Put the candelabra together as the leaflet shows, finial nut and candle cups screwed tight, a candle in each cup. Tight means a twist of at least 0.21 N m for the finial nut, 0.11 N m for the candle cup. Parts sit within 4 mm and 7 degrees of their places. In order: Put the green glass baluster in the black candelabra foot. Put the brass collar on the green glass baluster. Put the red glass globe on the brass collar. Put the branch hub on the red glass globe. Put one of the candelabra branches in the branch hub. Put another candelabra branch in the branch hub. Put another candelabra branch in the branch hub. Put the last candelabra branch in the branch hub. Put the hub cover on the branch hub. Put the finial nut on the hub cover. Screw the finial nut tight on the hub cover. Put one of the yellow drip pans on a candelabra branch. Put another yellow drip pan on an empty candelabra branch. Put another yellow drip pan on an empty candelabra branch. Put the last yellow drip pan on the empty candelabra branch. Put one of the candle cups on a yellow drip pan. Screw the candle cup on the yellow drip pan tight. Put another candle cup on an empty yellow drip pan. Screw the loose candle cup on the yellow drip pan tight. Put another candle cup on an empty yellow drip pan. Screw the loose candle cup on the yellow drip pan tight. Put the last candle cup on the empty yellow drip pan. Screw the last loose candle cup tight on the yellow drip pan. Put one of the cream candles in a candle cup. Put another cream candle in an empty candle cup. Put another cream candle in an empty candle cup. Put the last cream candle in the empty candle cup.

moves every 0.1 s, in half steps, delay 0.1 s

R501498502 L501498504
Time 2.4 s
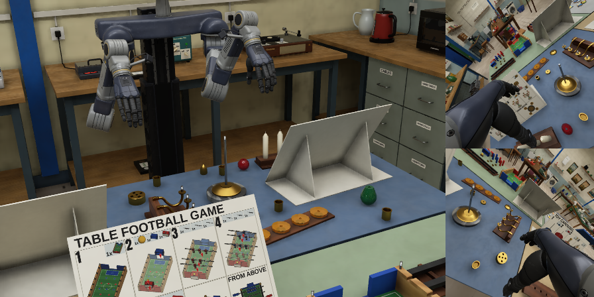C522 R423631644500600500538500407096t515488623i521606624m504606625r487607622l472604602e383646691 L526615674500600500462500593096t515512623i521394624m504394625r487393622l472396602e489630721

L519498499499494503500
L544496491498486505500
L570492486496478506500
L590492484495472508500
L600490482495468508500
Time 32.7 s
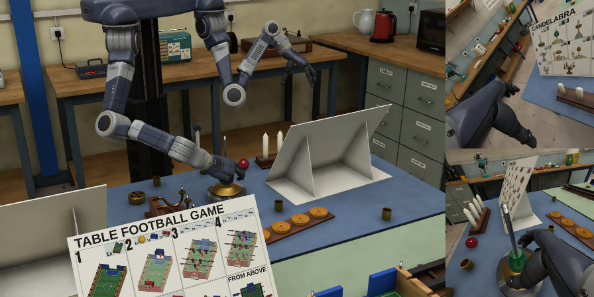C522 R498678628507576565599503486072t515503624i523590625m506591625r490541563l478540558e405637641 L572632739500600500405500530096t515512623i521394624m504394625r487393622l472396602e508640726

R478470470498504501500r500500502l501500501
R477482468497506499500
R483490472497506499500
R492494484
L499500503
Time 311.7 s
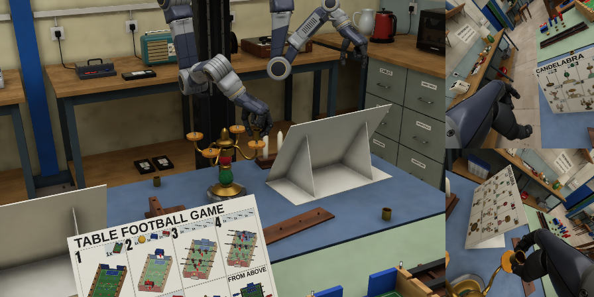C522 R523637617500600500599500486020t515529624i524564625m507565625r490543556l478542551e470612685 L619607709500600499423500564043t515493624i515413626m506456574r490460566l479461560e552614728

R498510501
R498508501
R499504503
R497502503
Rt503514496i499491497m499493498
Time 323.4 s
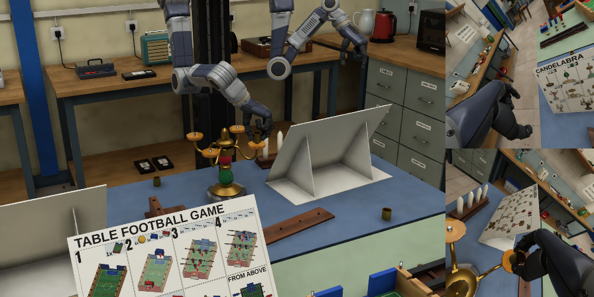C522 R523640617499600501596500527019t514528625i525563626m506563625r491540561l479540555e466608672 L619607709500600500423500564043t515493624i515413626m506456574r490460566l479461560e552614728

R501500502500608500500
R503500501499608498500
R503498501497606499500t504519494m500493497r499501498l500501498
R503498501498602501500e501504542
R503498501498602501500e521500526
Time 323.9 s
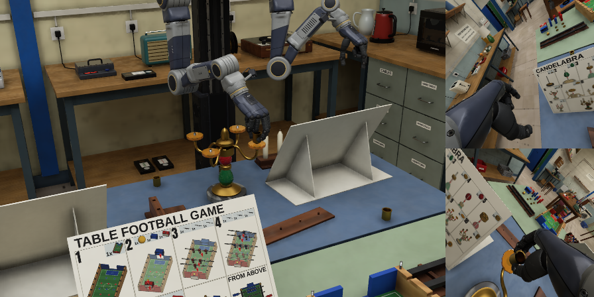C522 R523640617500600501574501433019t514528624i524563625m506562625r490540558l479540552e461615693 L619607709500600499423500564043t515493624i515413626m506456574r490460566l479461560e552614728

R503498501498606501500r500502499l500501499
R503500501498608501500
R503498501498608501500e561488476
R502498499498608501500
R502498499501606502500
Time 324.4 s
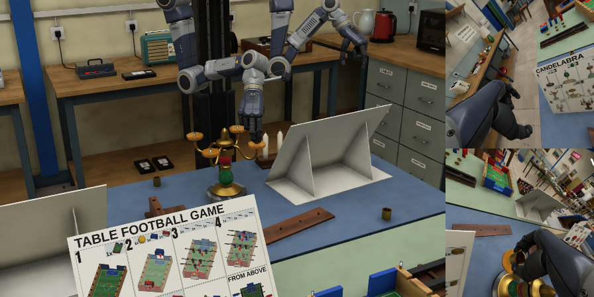C522 R523640617501600500474500404019t514529624i524563625m506562625r490542556l478542551e470613693 L619607709500600499423501564043t515493624i515413626m506456574r490460566l479461560e552614728

R500498500501594502500t506519494i498491497r500501500
R501498502501576502500
R501498502500548500500
hold
R500498500500504500500
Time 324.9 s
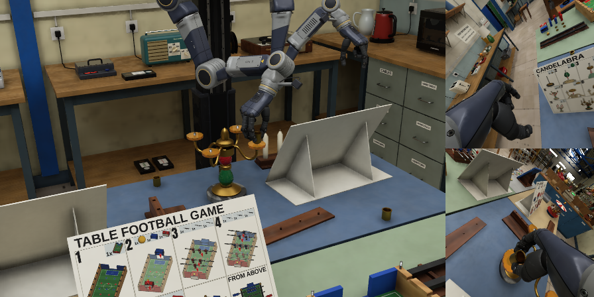C522 R523640617500600500419500441019t515529624i524564625m506563625r490543556l478542551e488606686 L619607709500600499423500564043t515493624i515413626m506456574r490460566l479461560e552614728

hold
Rt504517495
R503498501501498502500t502508498i499495499m500496499
R503498501500496500500t500499500i500501500m500501500
R501498502500480500500t500498500i500502500m500502500
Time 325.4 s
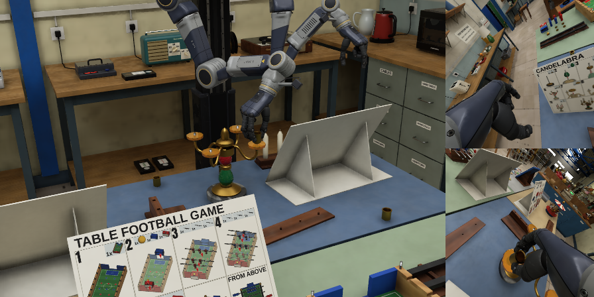C522 R523640617500600500419499441020t515529624i524564626m506563625r490543556l478542551e488606685 L619607709500600499423500564043t515493624i515413626m506456574r490460566l479461560e552614728

R501498502500458500500t500497500i500502500m500503500
R500498500500432500500t500496500i500503500m500503500
R500500500502408499500i500503500m500503500
R497500503500396500500
R497498503500394500500
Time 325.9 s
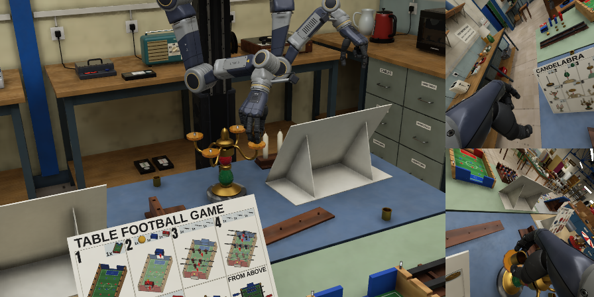C522 R524640617500600501466500406029t515524624i524569626m506568625r490543556l478542551e477611690 L619607709500600499423500564043t515493624i515413626m506456574r490460566l479461560e552614728

R499498503500394500500i500501500r500498503l500499503
R498500501499396498500r500498506
R497500499499398498500i499500500m501501500r500499504l501498506e467504498
R500500500499398498500r500500502l500499503e475500475
R498500501500398500500r500500502
